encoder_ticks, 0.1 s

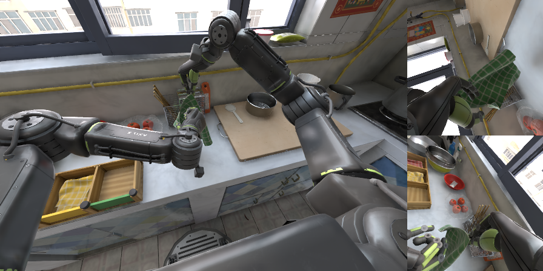R joints 84 31 -55 89 77 -85 9, 551 -94 330, 1 0 -100, 72 69 1, 0, tips 15 42 126, 25 48 125, 7 49 126, -10 43 56, -22 42 51. L joints 91 9 -99 118 16 -93 25, 482 -50 255, 82 40 -41, -44 90 0, 33, tips 15 -22 125, 24 -71 126, 6 -71 126, -10 -40 66, -22 -39 59. Torso joints 412. Base. Head -15 48. Camera 100 -22 599, 64 -17 -74, -26 -97 0
3004,2400,1426,3061,2920,1079,2148,0,15,42,126,25,48,125,7,49,126,-10,43,56,-22,42,51,3086,2151,919,3395,2232,994,2333,33,15,-22,125,24,-71,126,6,-71,126,-10,-40,66,-22,-39,59,412,0,0,2048,1877,2594

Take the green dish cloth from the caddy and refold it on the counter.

3005,2400,1426,3061,2920,1079,2148,0,18,69,115,20,38,120,5,38,120,-10,43,56,-21,41,51,3089,2164,924,3374,2235,1025,2320,33,15,-23,124,23,-71,126,6,-71,126,-10,-40,67,-21,-39,59,412,0,0,2048,1876,2593
